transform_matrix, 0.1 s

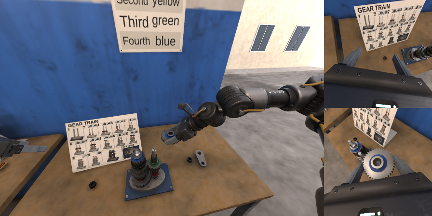R 500 -135 1085, 38 58 -72, 84 -55 0, 84. L 515 409 1116, 59 -27 -77, -41 -91 0, 88. Base. Head -11 30. Camera 139 -18 1448, 85 -17 -50, -20 -98 0
right matrix: 0.395 0.838 0.377 0.500 0.606 -0.546 0.579 -0.135 0.691 0.000 -0.723 1.085; gripper: 0.084
left matrix: 0.698 -0.412 0.586 0.515 -0.315 -0.911 -0.265 0.409 0.643 0.001 -0.766 1.116; gripper: 0.088
base: 0.000 0.000 0.000
head: -0.199 0.522

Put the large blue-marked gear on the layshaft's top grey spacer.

right matrix: 0.382 0.850 0.364 0.488 0.611 -0.528 0.590 -0.093 0.693 -0.003 -0.721 1.091; gripper: 0.065
left matrix: 0.697 -0.412 0.587 0.514 -0.314 -0.911 -0.266 0.410 0.644 0.001 -0.765 1.116
